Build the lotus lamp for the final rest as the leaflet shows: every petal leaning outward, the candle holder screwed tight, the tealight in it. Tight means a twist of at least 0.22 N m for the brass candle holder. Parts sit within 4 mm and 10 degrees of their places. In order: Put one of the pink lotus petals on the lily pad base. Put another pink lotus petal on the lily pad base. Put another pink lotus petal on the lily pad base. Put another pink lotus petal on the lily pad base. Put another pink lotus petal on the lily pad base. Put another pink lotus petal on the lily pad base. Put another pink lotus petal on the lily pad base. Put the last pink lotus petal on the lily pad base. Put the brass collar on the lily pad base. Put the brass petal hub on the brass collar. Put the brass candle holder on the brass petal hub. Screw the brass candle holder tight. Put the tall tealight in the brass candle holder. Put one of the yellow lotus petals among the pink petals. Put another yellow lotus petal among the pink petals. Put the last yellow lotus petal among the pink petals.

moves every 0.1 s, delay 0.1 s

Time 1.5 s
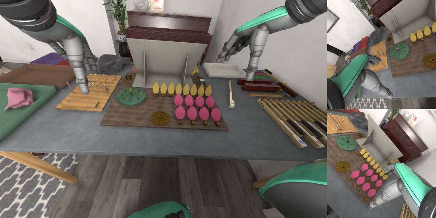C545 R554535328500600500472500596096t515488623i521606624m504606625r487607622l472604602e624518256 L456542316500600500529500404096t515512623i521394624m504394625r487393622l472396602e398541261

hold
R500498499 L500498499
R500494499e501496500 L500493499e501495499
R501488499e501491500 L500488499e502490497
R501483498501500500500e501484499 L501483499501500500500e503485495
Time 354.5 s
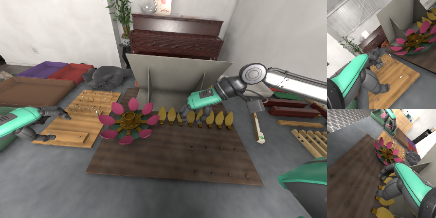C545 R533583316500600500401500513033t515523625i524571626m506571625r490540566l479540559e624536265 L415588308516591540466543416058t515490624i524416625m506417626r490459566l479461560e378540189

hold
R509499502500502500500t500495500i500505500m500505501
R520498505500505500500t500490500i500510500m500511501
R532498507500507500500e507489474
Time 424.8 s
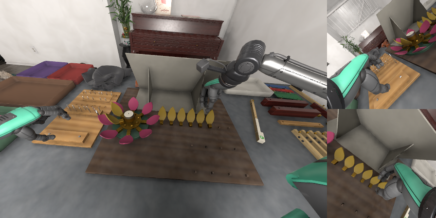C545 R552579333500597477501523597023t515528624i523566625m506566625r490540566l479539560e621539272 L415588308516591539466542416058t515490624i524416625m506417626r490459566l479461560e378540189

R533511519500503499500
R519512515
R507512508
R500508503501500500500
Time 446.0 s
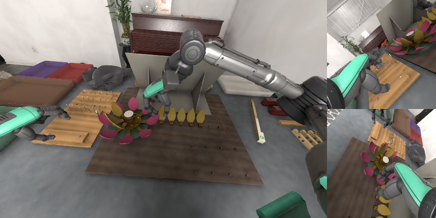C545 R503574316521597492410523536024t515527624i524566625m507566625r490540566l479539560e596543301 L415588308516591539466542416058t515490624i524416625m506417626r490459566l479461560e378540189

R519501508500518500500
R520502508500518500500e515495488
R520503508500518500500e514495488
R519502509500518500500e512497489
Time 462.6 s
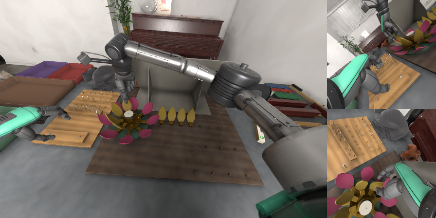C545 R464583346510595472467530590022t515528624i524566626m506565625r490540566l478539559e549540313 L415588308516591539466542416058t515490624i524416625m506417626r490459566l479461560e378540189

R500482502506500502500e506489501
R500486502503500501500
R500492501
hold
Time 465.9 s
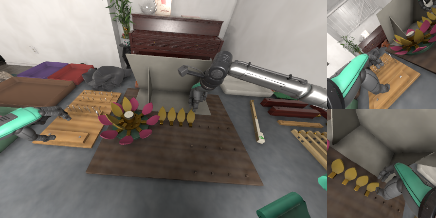C545 R540590341498596473505527596023t515528624i524567626m507566625r490540566l478539559e613542285 L414588309516591539466542416058t515490624i524416625m506417626r490459566l479461560e378540189

R500517496490500500500
R501515496490500501500
R501513495491500501500
R501510496494500500500
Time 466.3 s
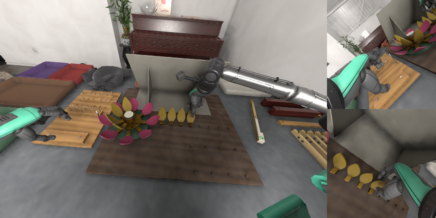C545 R540596339498592461505539592023t515528624i524567626m507566625r490540566l478539559e611543287 L414588309516591539466542416058t515490624i524416625m506417626r490459566l479461560e378540189

R501506498496500500500
hold
R500500499
hold
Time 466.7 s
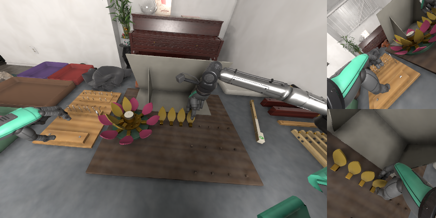C545 R541599338498589455504545589023t515528624i524567626m507566625r490540566l478539559e611544287 L414588309516591539466542416058t515490624i524416625m506417626r490459566l479461560e378540189

hold
Rt500502501i500495500m500497500
Rt500504501i500493500m500495500
Rt500505500i500493500m500494500
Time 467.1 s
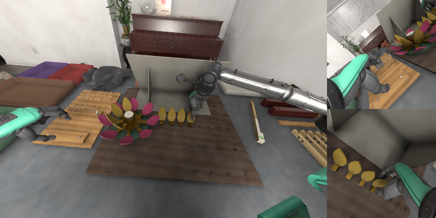C545 R540599337498589455504545589018t515529625i524563626m507564626r490540566l478539559e611544287 L414588309516591539466542416058t515490624i524416625m506417626r490459566l479461560e378540189

Rt500506500i500493500m500494500
Rt500506500i500493500m500494500
Rt500505500i500493500m500494500
Rt500506500i499494499m500494500
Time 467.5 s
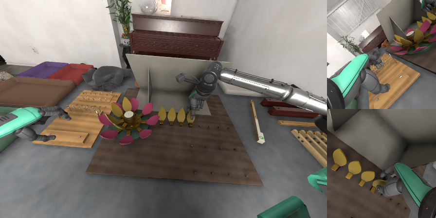C545 R540599337498589455505545589004t515536625i524555626m507556626r490540566l478539559e611544287 L414588309516591539466542416058t515490624i524416625m506417626r490459566l479461560e378540189

Rt500506500m500494500
Rt501507497i499494498m499497498
Rt503521491i497488495m499492494r500501498l501500498
R500500500t504532483i495482492m498486491r500500497
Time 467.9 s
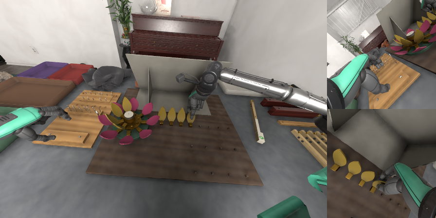C545 R540599337498589455505545589000t515538625i524552626m506553626r490540566l478539559e611544287 L414588309516591539466542416058t515490624i524416625m506417626r490459566l479461560e378540189

Rt505535481i494481491m498484490r500500497l501500497
Ri494480491m497484491r500500497
Rr500500497l500500498
R500498500r500500497l500500498
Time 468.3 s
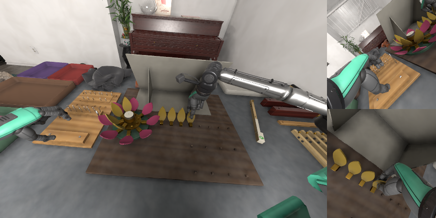C545 R540599337498589455505545589000t515540624i525552626m507553625r490540562l479539556e611544287 L414588309516591539466542416058t515490624i524416625m506417626r490459566l479461560e378540189

R500497500r500500497l500500498
R500496500
R500495499m498483490r500501497l500501498
R500495500
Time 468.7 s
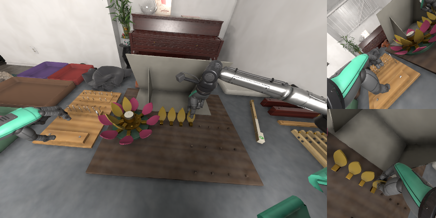C545 R540598338498589455505545589000t514540624i524551626m507553625r490540559l479539554e611544287 L414588309516591539466542416058t515490624i524416625m506417626r490459566l479461560e378540189

R500495500
R499494500r499501499l500501499
R498494500
R499495500
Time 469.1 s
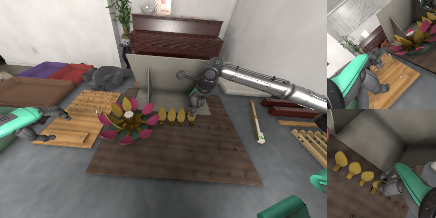C545 R540596338498589455504545589000t514540624i524551626m505553625r490541557l479541552e611543288 L414588309516591539466542416058t515490624i524416625m506417626r490459566l479461560e378540189

R500495500r500501499l500501499
hold
hold
hold
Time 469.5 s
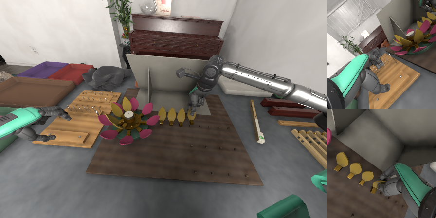C545 R540595338498589455505545589000t514540624i524551626m505553625r490542556l478542551e610543288 L414588309516591539466542416058t515490624i524416625m506417626r490459566l479461560e378540189

R499499494
R497499487500501499500
R494498479500502498500
R491497474500502498500
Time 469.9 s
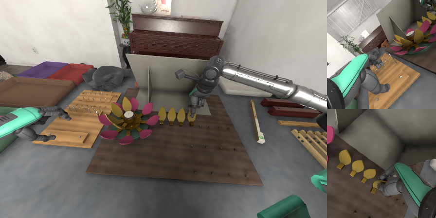C545 R538594333498590455506545589000t514540624i524551626m505553625r490542556l478542551e611543287 L414588309516591539466542416058t515490624i524416625m506417626r490459566l479461560e378540189

R490497477500498499500
R489498482499493499500
R488498488499489499500e496497506
R488498492500487500500
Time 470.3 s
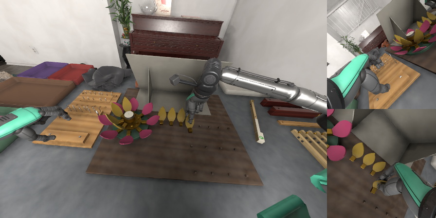C545 R535593325502589455502545589000t514540624i524551626m505553625r490542556l478542551e611543287 L414588309516591539466542416058t515490624i524416625m506417626r490459566l479461560e378540189

R488498494500486500500
R489498494500485500500
R489498493500485501500
R488498493499486501500
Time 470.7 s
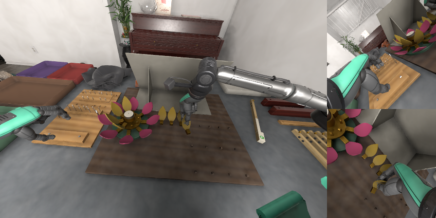C545 R530592322512590457482544588000t514540624i524551626m505553625r490542556l478542551e609542290 L415588308516591539466542416058t515490624i524416625m506417626r490459566l479461560e378540189

R488498493499486500500
R487498493500486500500
R488499492501486500500
R489499492500486500500
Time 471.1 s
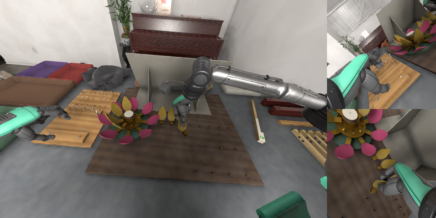C545 R525591319521589460464545582000t514540624i524551626m505553625r490542556l478542551e606542292 L415588308516591539466542416058t515490624i524416625m506417626r490459566l479461560e378540189

R489498493500486500500
R487498493500486501500
R488498493500486501500t507534482i494480490r500501500
R489498492500486500500
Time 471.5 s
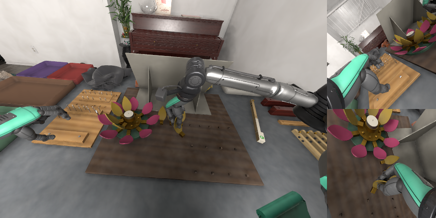C545 R520591316528590466447544572000t514540624i524551626m505553625r490542556l478542551e603543295 L415588308516591539466542416058t515490624i524416625m506417626r490459566l479461560e378540189

R491499492500486500500
R492499493500486500500
R492498493500486500500e494497504
R492498493500486500500e494497505
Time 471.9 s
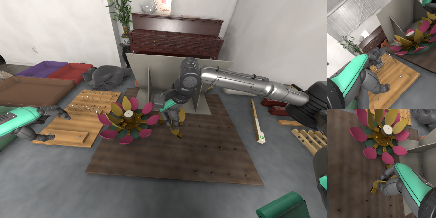C545 R516591313535590473433544560000t514540624i523551626m505553625r490543556l478542551e600544298 L415588308516591539466542416058t515490624i524416625m506417626r490459566l479461560e378540189

R492498493500486500500e494498505
R493499493499486500500
R493497494500486501500
R493498493500486500500
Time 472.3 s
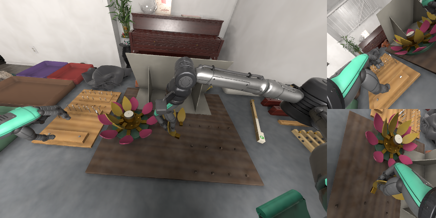C545 R513590310541590482421544542000t514540624i523551626m505553625r490543556l478542551e596543300 L415588308516591539466542416058t515490624i524416625m506417626r490459566l479461560e378540189

R493498493500485500500
R493498493500485500500
R493498493500486500500
R493498493500486500500
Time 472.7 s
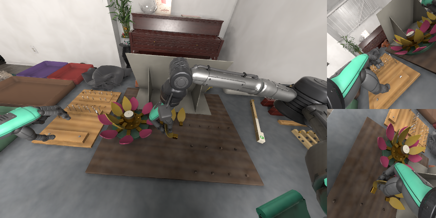C545 R510589308544590490414544525000t514540624i523551626m505553625r490543556l478542551e594543302 L415588308516591539466542416058t515490624i524416625m506417626r490459566l479461560e378540189

R493497492500486500500
R494497492500486500500
R494497493500486500500
R494497493499486500500
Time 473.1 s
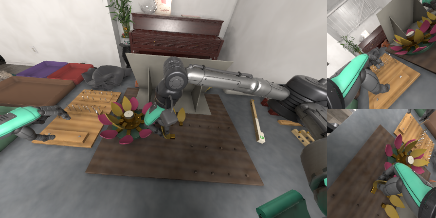C545 R507588305545590500411544507000t514540624i523551626m505553625r490543556l478542551e591544304 L415588308516591539466542416058t515490624i524416625m506417626r490459566l479461560e378540189

R495495494499486500500
R495494495500486500500
R495494496500486500500
R495494496500486500500e494495503
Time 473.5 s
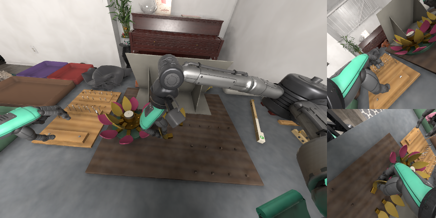C545 R504586303543589510412545485000t514540624i523551626m505553625r490543556l478542551e587543306 L415588308516591539466542416058t515490624i524416625m506417626r490459566l479461560e378540189

R495493496500486500500
R495493496500486500500
R495494496500486500500
R495493497500486500500
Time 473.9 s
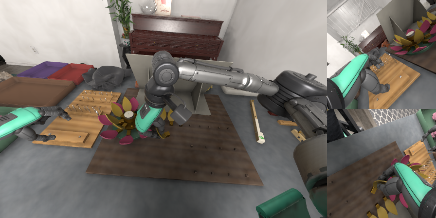C545 R502584302541589519416545468000t514540624i523551626m505553625r490543556l478542551e584542307 L414588309516591539466542416058t515490624i524416625m506417626r490459566l479461560e378540189

R495492497500486500500
R496493497500486500500
R496494496500486500500
R496493496500486500500
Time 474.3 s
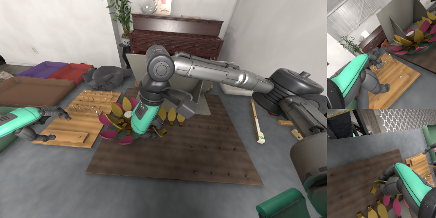C545 R500581301535590528426544449000t514540624i523551626m505553625r490543556l478542551e580542309 L415588308516591539466542416058t515490624i524416625m506417626r490459566l479461560e378540189

R495493496500486500500
R495494496500485500500
R495496498500486500500
R495497500500486500500
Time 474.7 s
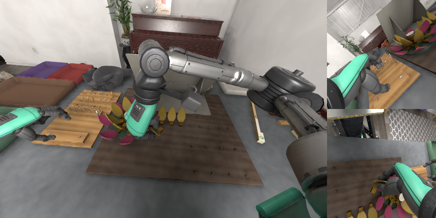C545 R497578300528590535439544435000t514540624i523551626m505553625r490543556l478542551e577542310 L414588308516591539466542416058t515490624i524416625m506417626r490459566l479461560e378540189

R494498500500486500500
R494499501500486500500e492497503
R494499501500486500500
R493499501500486500500
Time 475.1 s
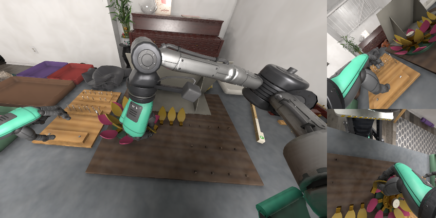C545 R495577300521590539452544424000t514540624i523551626m505553625r490543556l478542551e574541311 L415588308516591539466542416058t515490624i524416625m506417626r490459566l479461560e378540189

R493498501500486500500
R493499501500485500500
R493499502500486500500
R494499502500486500500
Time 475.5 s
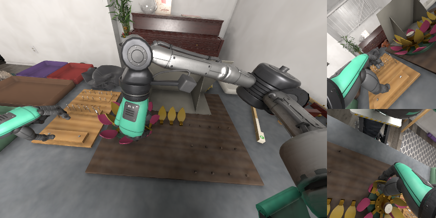C545 R491577301511590543472544415000t514540624i523551626m505553625r490543556l478542551e569541312 L415588308516591539466542416058t515490624i524416625m506417626r490459566l479461560e378540189

R494499502500486500500
R493499502500486500500
R492499504500486500500
R491499506500485500500
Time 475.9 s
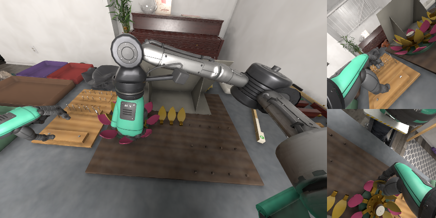C545 R487576303501590544491544411000t514540624i523551626m505553625r490543556l478542551e565541313 L415588308516591539466542416058t515490624i524416625m506417626r490459566l479461560e378540189

R488499508500486500500
R487499510501486500500
R488500510501486500500e488496501
R489501509500486500500e489496500
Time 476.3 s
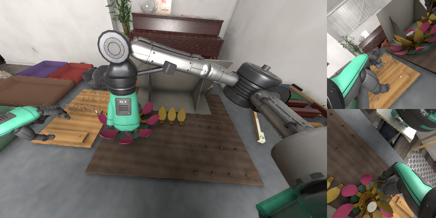C545 R482576306493590544508544411000t514540624i523551626m505553625r490543556l478542551e560541313 L415588308516591539466542416058t515490624i524416625m506417626r490459566l479461560e378540189

R490503509500487500500
R491506509501490500500
R495507506501494500500
R498506502
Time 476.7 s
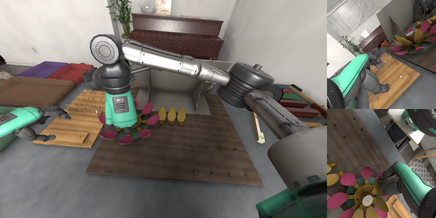C545 R478579310486589542523545414000t514540624i523551626m505553625r490543556l478542551e556541313 L414588308516591539466542416058t515490624i524416625m506417626r490459566l479461560e378540189

R499504500500500501500
hold
hold
R501502500
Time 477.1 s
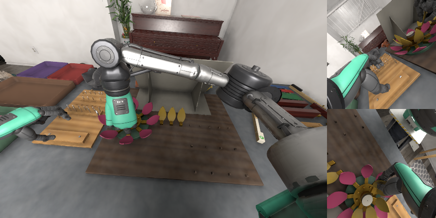C545 R477580310485589542524545414000t514540624i523551626m505553625r490543556l478542551e556542313 L415588308516591539466542416058t515490624i524416625m506417626r490459566l479461560e378540189

R500505500
R500506501
R500506501
R500507500
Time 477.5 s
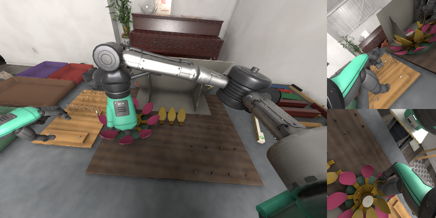C545 R477583311485589542524545414000t514540624i523551626m505553625r490543556l478542551e556543313 L415588308516591539466542416058t515490624i524416625m506417626r490459566l479461560e378540189

R500507499t506534482i494479490m499484491
R500506499
R501506500
R501506500
